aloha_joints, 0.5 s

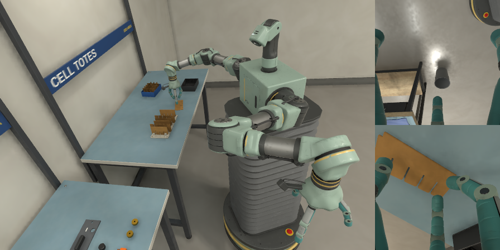R joints 70 80 -85 62 -113 90 -126, 375 -687 50, -1 0 -100, -17 -98 0, 60, tips 0 -73 149, 19 11 148, -16 10 148. L joints 105 19 69 111 28 123 93, 195 576 303, 0 0 -100, 0 -100 0, 142, tips 0 82 147, 71 -41 147, -71 -41 147. Torso joints 410. Base. Camera 532 874 934, -10 -80 -59, -96 23 -14
[1.840, 0.331, 1.198, 1.937, 0.480, 2.155, 1.619, 1.00, 0.000, 0.082, 0.147, 0.071, -0.041, 0.147, -0.071, -0.041, 0.147, 1.219, 1.398, -1.477, 1.079, -1.966, 1.578, -2.196, 0.42, 0.000, -0.073, 0.149, 0.019, 0.011, 0.148, -0.016, 0.010, 0.148, 0.410, 0.000, 0.000, 0.000]

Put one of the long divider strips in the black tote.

[1.840, 0.331, 1.197, 1.937, 0.480, 2.154, 1.619, 1.00, 0.000, 0.082, 0.147, 0.071, -0.041, 0.147, -0.071, -0.041, 0.147, 1.122, 1.368, -1.475, 1.034, -1.880, 1.454, -2.141, 0.40, 0.000, -0.084, 0.146, 0.011, 0.007, 0.147, -0.012, 0.007, 0.147, 0.410, 0.000, 0.000, 0.000]
